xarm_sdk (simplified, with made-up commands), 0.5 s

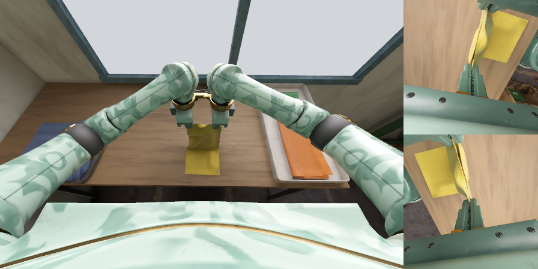R 425 -54 943, 3 2 -100, 100 0 3, 3. L 426 50 947, 3 -2 -100, -100 0 -3, 2. Base. Head 0 60. Camera 116 0 1408, 50 0 -87, 0 -100 0
right.set_servo_cartesian([425.4, -53.5, 942.8, 178.1, -1.3, 90.3])
right.set_gripper_position(21)
left.set_servo_cartesian([425.6, 50.0, 946.6, -178.2, -1.2, -90.0])
left.set_gripper_position(18)
base.move(0.0, 0.0, 0.0)
head.move(0.1, 60.0)

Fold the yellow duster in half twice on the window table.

right.set_servo_cartesian([431.6, -53.4, 936.6, 178.5, -1.3, 90.3])
right.set_gripper_position(35)
left.set_servo_cartesian([431.1, 51.0, 940.0, -178.0, -1.2, -90.0])
left.set_gripper_position(42)
